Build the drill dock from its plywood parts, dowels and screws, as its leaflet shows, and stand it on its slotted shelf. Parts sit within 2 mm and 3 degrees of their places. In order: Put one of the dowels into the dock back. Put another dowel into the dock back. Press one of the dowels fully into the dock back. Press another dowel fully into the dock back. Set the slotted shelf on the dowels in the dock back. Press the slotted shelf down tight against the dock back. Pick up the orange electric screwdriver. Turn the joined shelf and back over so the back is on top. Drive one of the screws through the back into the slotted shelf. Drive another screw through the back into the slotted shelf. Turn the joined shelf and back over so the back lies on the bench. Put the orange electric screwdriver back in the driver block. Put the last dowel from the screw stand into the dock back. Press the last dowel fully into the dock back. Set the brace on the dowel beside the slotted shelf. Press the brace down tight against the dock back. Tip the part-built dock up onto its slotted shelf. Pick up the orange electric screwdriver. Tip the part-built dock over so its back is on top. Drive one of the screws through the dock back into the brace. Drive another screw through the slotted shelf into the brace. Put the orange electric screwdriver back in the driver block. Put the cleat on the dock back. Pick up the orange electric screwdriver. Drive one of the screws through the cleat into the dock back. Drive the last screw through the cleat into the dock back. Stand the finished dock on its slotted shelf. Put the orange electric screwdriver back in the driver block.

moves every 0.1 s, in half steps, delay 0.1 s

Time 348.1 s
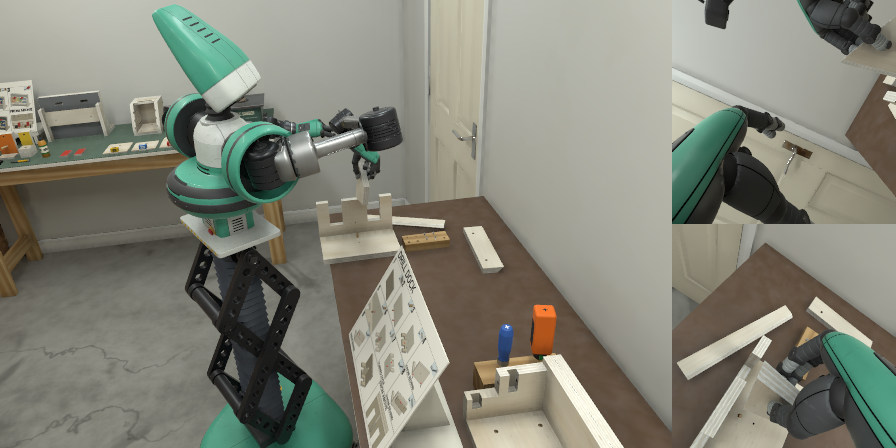C528 R506675662478596516597519515014t515531624i523560625m506561625r489543556l478542551e518605573 L481662706557573537418552523096t515513623i523394624m507394626r490460566l478461560e351629710

R459558469523512483500 L493484567478472511500
R470564483520510486500 L493484567478472511500
R482566500513506491500 L492482565480470510500
R489564508 L490482561480470510500
R496558509 L485484556478472511500
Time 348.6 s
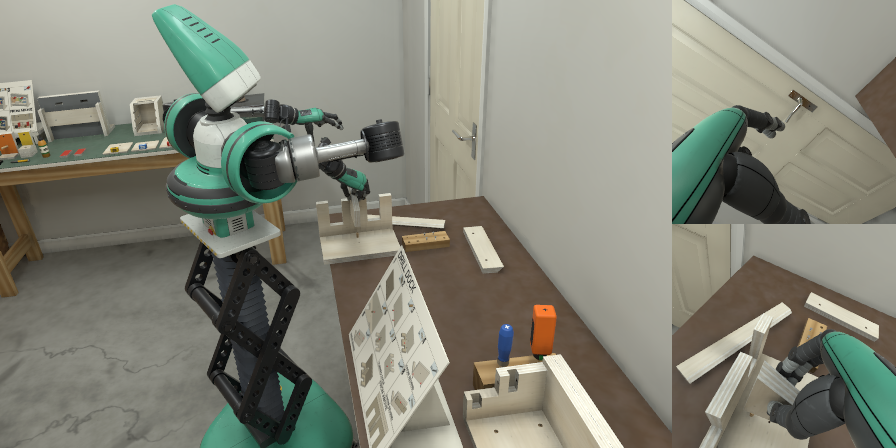C528 R499691658492594533600505508014t515531624i523560625m506561625r489543556l478542551e519613572 L478658723539586534411545489096t515513623i523394624m507394626r490460566l478461560e352626711

R500548508 L475486548478472511500
R499538506 L467486537478472511500
R498524502 L459486529478472511500
R498510500502500498500 L451486520480470510500
L447488510480472510500
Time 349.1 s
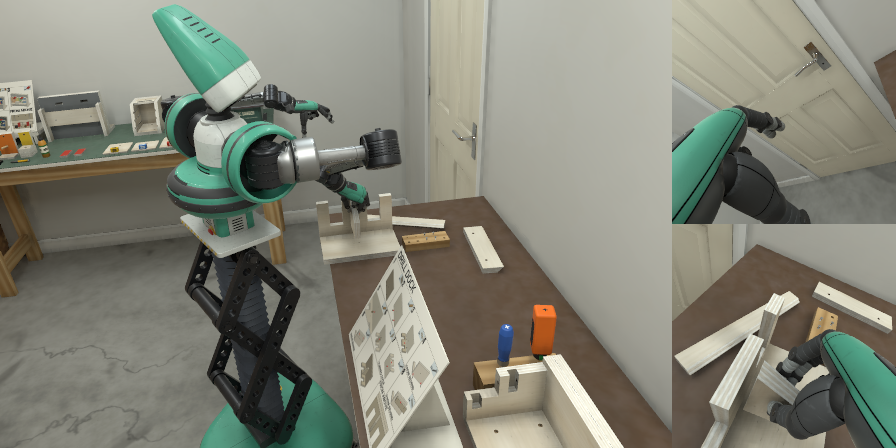C528 R498702660493594533600505508014t515531624i523560625m506561625r489543556l478542551e517620576 L469655734523595522415531457096t515513623i523394624m507394626r490460566l478461560e351623711

R500498500500500500500 L446490505480474510500
L453492501483480507500
L465494499489486506500
L480496500493492504500
hold
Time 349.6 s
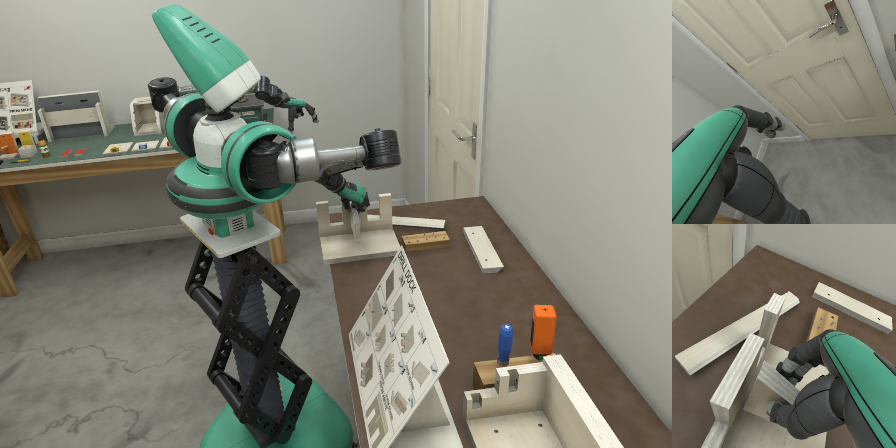C528 R498702660493594533600505508014t515531624i523560625m506561625r489543556l478542551e517621577 L456653734514598511424518438096t515513623i523394624m507394626r490460566l478461560e346606708

hold
hold
R503506506498502498500
R508512511495502497500
R507512513495502497500
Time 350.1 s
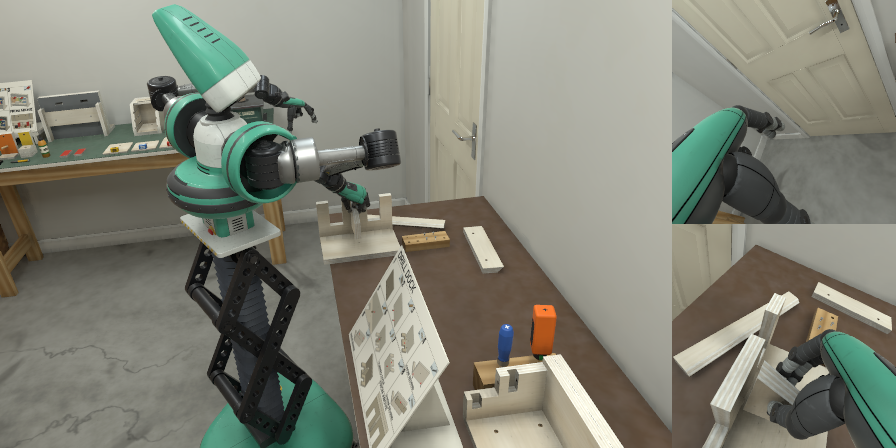C528 R499703661494595532600504507014t515531624i523560625m506561625r489543556l478542551e517621578 L456653734513599510424517437096t515513623i523394624m507394626r490460566l478461560e345605707

R504510511
R501506506498500500500
hold
hold
hold
R500504500
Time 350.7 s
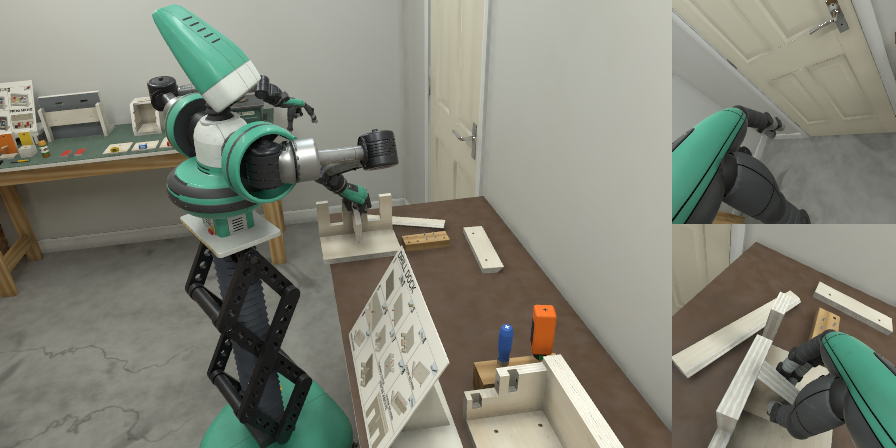C528 R500705662495595530600504506014t515531624i523560625m506561625r489543556l478542551e516622581 L456653734513599510424517437096t515513623i523394624m507394626r490460566l478461560e345605707

R500508500
R498508500
R500506498
R500506498
R500506500
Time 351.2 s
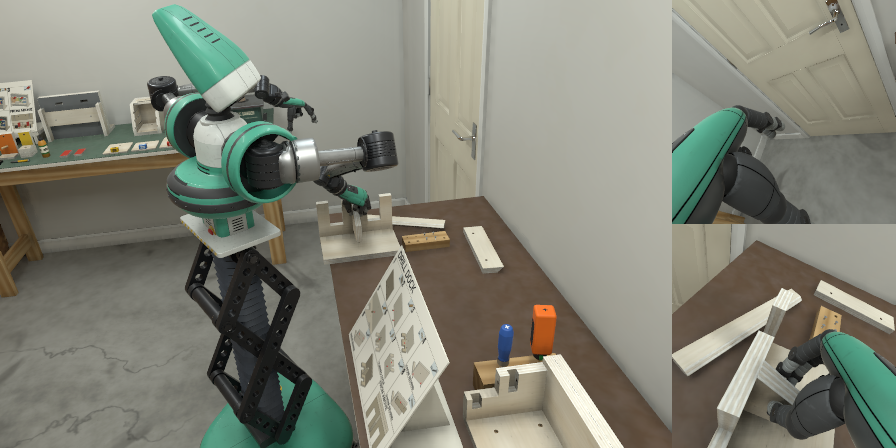C528 R500707662495595530600504506014t515531624i523560625m506561625r489543556l478542551e516623581 L456653734513599510424517437096t515513623i523394624m507394626r490460566l478461560e345605707

R500506500
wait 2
Rt501507498i499496499m500497499
Rt499500500i500500501m500499500
Rt500499500i500501500m500501500
Rt500499500i500501500m500502500
Rt500498500i500502499m500503500
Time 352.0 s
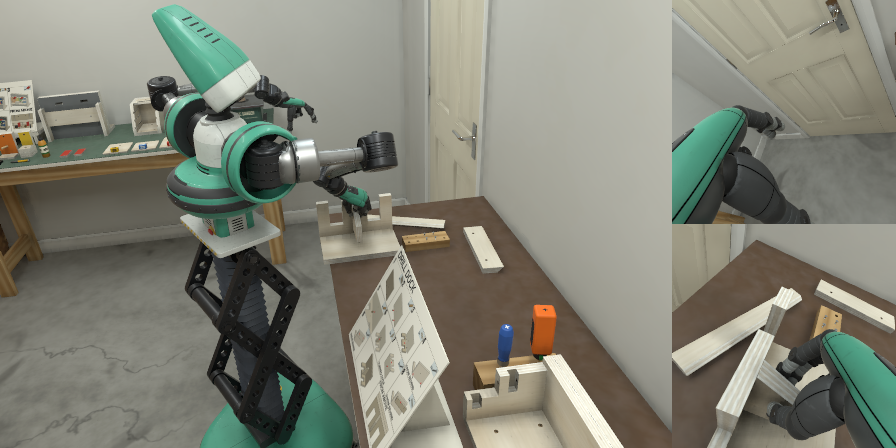C528 R500707662495595530600504506016t515529624i523561626m507561626r489543556l478542551e516624581 L456653734513599510424517437096t515513623i523394624m507394626r490460566l478461560e345605707

Rt500497500i500503500m500503500
Rt500492500i500510500m500509500r500499504l501499503
Rt500494500l500499503
Rr500498507l501498506
Rl500499503
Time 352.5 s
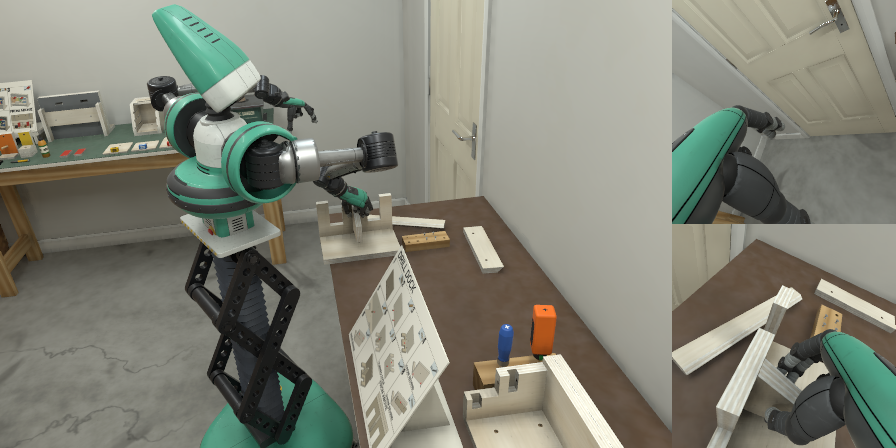C528 R500708662495595530600504506032t514523624i523570626m507570625r490542559l478541553e516624581 L456653734513599510424517437096t515513623i523394624m507394626r490460566l478461560e345605707

Rr500501503l500500503
Rr500500502l500500502
Rr500500502
Rr500499502
R498502500502500500500l501500501
R498510502506498497500
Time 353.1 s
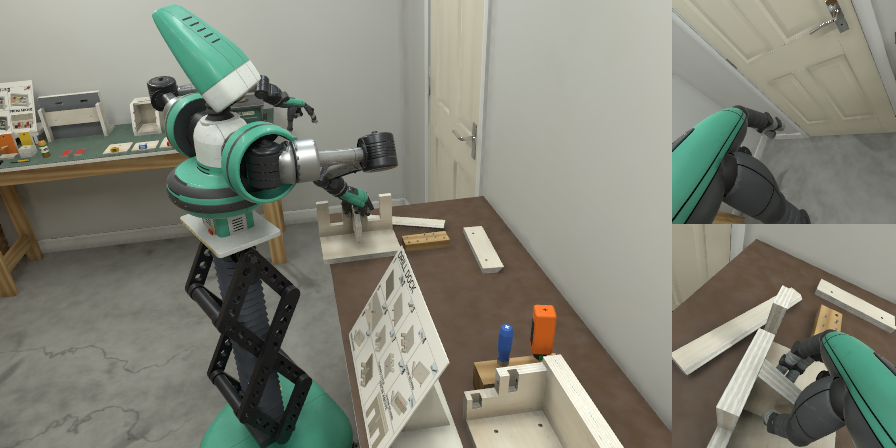C528 R500708662495595530600504506035t514522624i523572626m507572625r490541565l478540558e516624581 L456653734513599510424517437096t515513623i523394624m507394626r490460566l478461560e345605707

R497516505507496496500
R495518505510496498500l500499501
R495516505510496498500
R498516502
R500518500
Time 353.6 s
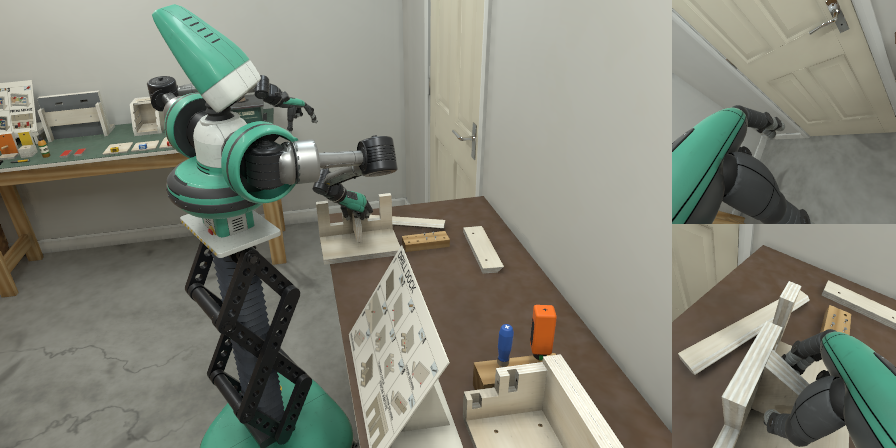C528 R499711664496593536600501509035t514522624i523572626m507572625r490540566l478539559e515627581 L456653734513599510424517437096t515513623i523394624m507394626r490460566l478461560e345605707

R498520500
R498522500r501500502
R496526501
R496528501502500502500
R495530503r500500504
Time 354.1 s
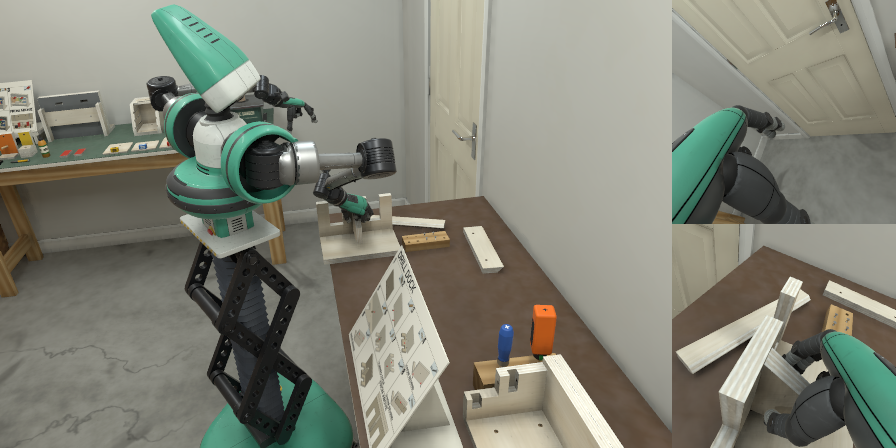C528 R500714664497593536600499509035t514522624i523572626m507572625r490540563l478539560e515628581 L456653734513599511424517437096t515513623i523394624m507394626r490460566l478461560e345605707

R495532503e494514509
R493536504
R493538504
R493542504r499500506
R503500504500500500500
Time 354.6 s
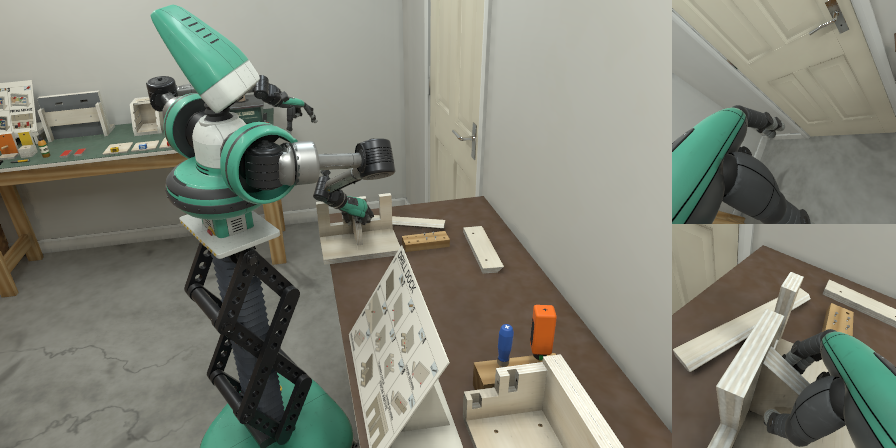C528 R500716663498593536600498509035t514522624i523572626m507572625r490541562l478539560e514629583 L455653734513599511424517437096t515513623i523394624m507394626r490460566l478461560e345605707

R501496504
Rr500500504
Rr500500501
hold
Rr501500500
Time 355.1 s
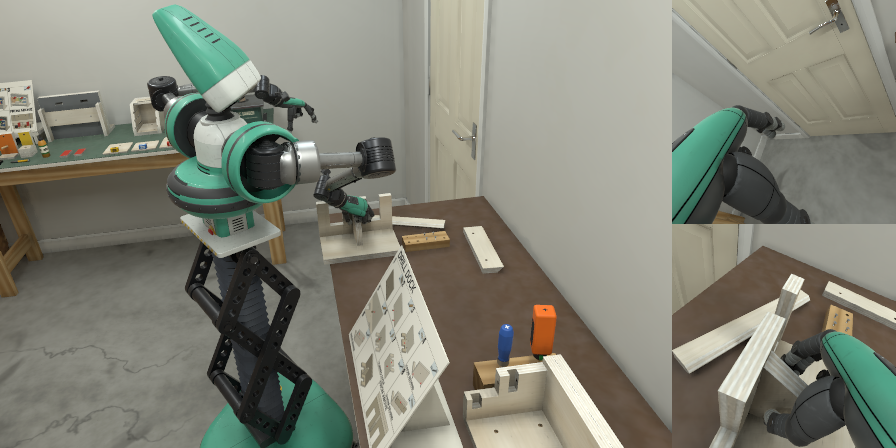C528 R500715664499593536600498509035t514522624i523572626m507572625r490540567l478539560e514628583 L456653734513599510424517437096t515513623i523394624m507394626r490460566l478461560e345605707

R496508503503500504500
R494512503503500506500
R492516502503500506500r500499501
R490520502
R490522502501500504500
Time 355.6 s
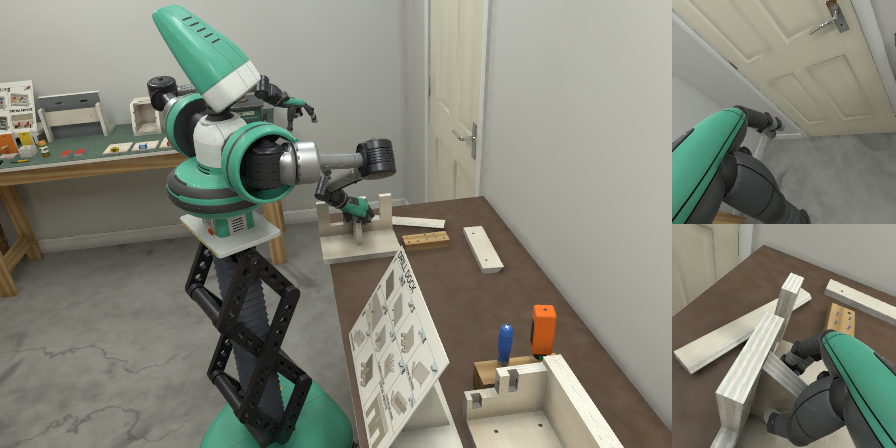C528 R501716664497593538600499509035t514522624i523572626m507572625r491541564l478539560e515629582 L456653734513599511424517437096t515513623i523394624m507394626r490460566l478461560e345605707

R490524502r500499504
R491528504
R489530504
R489532506
R487536507r500499507
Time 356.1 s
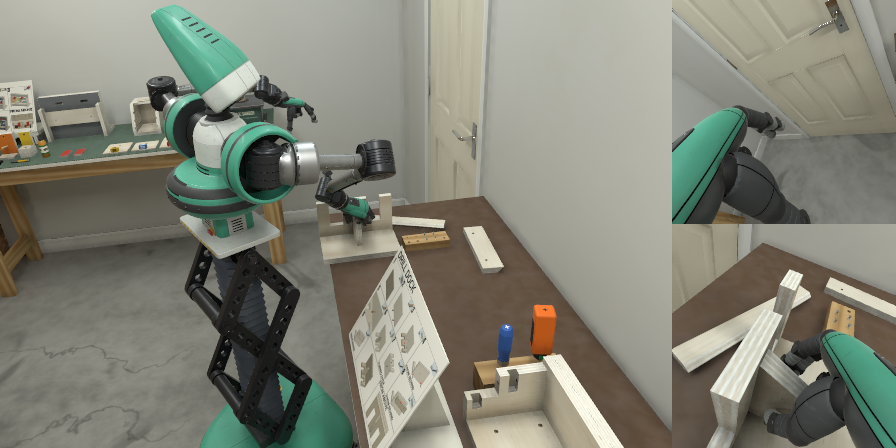C528 R501716663497593537600500509035t514522624i523572626m507572625r490540562l478539560e514629582 L456653734513599511424517437096t515513623i523394624m507394626r490460566l478461560e345605707

Rr500498508
R501502506500500500500
Rr499498510
R504506507r499500507
Rr499502507
